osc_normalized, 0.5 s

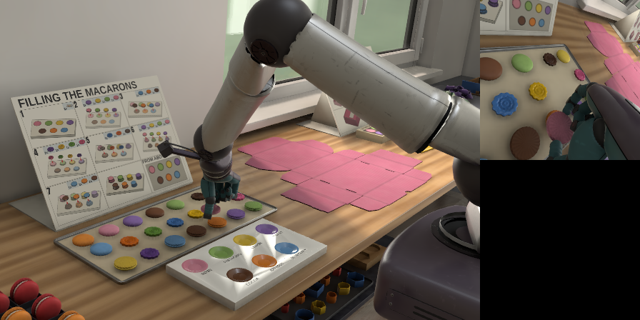R 637 -83 46, 0 0 -100, 51 -86 0, 24, tips 16 20 106, 16 74 108, 6 43 68, -10 41 61, -22 40 55. Camera -111 797 599, 57 -74 -34, -77 -63 7

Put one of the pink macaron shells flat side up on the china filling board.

[-0.382, 0.599, -0.014, -0.001, 0.002, 0.119, 0.54, 0.000, 0.000, 0.000, 0.000, 0.000, 0.000, 0.000, 0.000, 0.000, 0.000, 0.000, 0.000, 0.000, 0.000, 0.000]
